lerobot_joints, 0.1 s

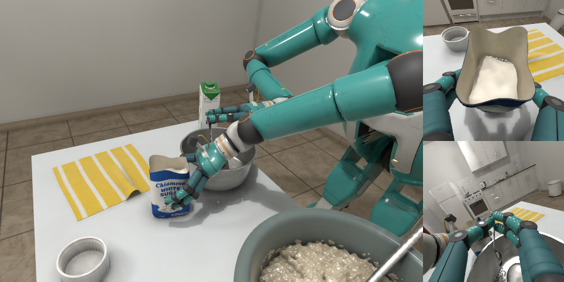R joints 40 54 -64 127 -45 -91 -154, 498 -236 188, 97 -23 -3, -23 -91 -36, 0, tips 0 -6 145, 12 6 146, -12 7 146. L joints 105 4 -116 56 -141 39 14, 652 -149 81, 75 -24 -62, -30 -95 0, 95, tips 0 57 145, 12 -55 147, -12 -55 147. Torso joints 451. Camera 837 320 531, -44 -72 -54, -87 49 6
{"right_j1.pos": 40.5, "right_j2.pos": 54.1, "right_j3.pos": -63.7, "right_j4.pos": 127.3, "right_j5.pos": -45.3, "right_j6.pos": -90.6, "right_j7.pos": -154.4, "right_grip.pos": 0, "right_thumb_x.pos": 0.0, "right_thumb_y.pos": -5.8, "right_thumb_z.pos": 144.8, "right_index_x.pos": 11.5, "right_index_y.pos": 5.8, "right_index_z.pos": 145.6, "right_middle_x.pos": -11.5, "right_middle_y.pos": 7.0, "right_middle_z.pos": 145.9, "left_j1.pos": 104.9, "left_j2.pos": 4.2, "left_j3.pos": -115.9, "left_j4.pos": 55.5, "left_j5.pos": -140.8, "left_j6.pos": 39.0, "left_j7.pos": 13.9, "left_grip.pos": 76, "left_thumb_x.pos": 0.0, "left_thumb_y.pos": 56.9, "left_thumb_z.pos": 145.3, "left_index_x.pos": 11.5, "left_index_y.pos": -55.5, "left_index_z.pos": 146.6, "left_middle_x.pos": -11.5, "left_middle_y.pos": -55.5, "left_middle_z.pos": 146.7, "t1.pos": 451.0}

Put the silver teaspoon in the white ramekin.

{"right_j1.pos": 40.5, "right_j2.pos": 54.0, "right_j3.pos": -63.7, "right_j4.pos": 127.3, "right_j5.pos": -45.3, "right_j6.pos": -90.6, "right_j7.pos": -154.4, "right_grip.pos": 0, "right_thumb_x.pos": 0.0, "right_thumb_y.pos": 15.6, "right_thumb_z.pos": 132.5, "right_index_x.pos": 11.5, "right_index_y.pos": -14.3, "right_index_z.pos": 134.5, "right_middle_x.pos": -11.5, "right_middle_y.pos": -12.7, "right_middle_z.pos": 135.1, "left_j1.pos": 106.0, "left_j2.pos": 5.5, "left_j3.pos": -115.5, "left_j4.pos": 58.6, "left_j5.pos": -141.3, "left_j6.pos": 40.3, "left_j7.pos": 14.9, "left_grip.pos": 75, "left_thumb_x.pos": 0.0, "left_thumb_y.pos": 57.5, "left_thumb_z.pos": 145.2, "left_index_x.pos": 11.5, "left_index_y.pos": -55.8, "left_index_z.pos": 146.6, "left_middle_x.pos": -11.5, "left_middle_y.pos": -55.9, "left_middle_z.pos": 146.7, "t1.pos": 451.1}
